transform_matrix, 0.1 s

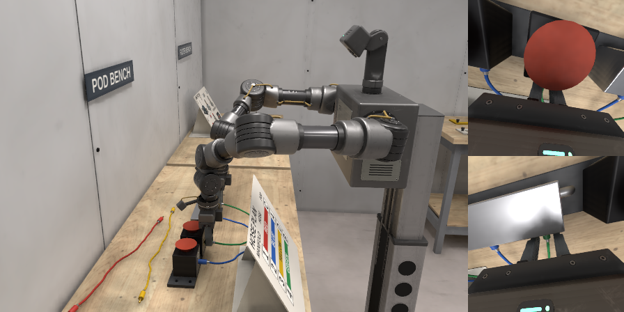R 563 -66 54, 1 0 -100, -3 -100 0, 27. L 571 218 52, -1 0 -100, -2 -100 0, 13. Base. Camera 430 1339 733, 5 -94 -33, -100 -6 0
right matrix: 1.000 -0.026 0.009 0.563 -0.026 -1.000 -0.002 -0.066 0.009 0.002 -1.000 0.054; gripper: 0.027
left matrix: 1.000 -0.023 -0.012 0.571 -0.023 -1.000 0.001 0.218 -0.012 0.000 -1.000 0.052; gripper: 0.013
base: 0.000 0.000 0.000

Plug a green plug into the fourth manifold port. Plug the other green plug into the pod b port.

right matrix: 1.000 -0.026 0.006 0.565 -0.026 -1.000 -0.002 -0.066 0.007 0.002 -1.000 0.052
left matrix: 1.000 -0.021 0.002 0.580 -0.021 -1.000 0.000 0.218 0.002 0.000 -1.000 0.052; gripper: 0.000
base: 0.000 0.000 -0.001
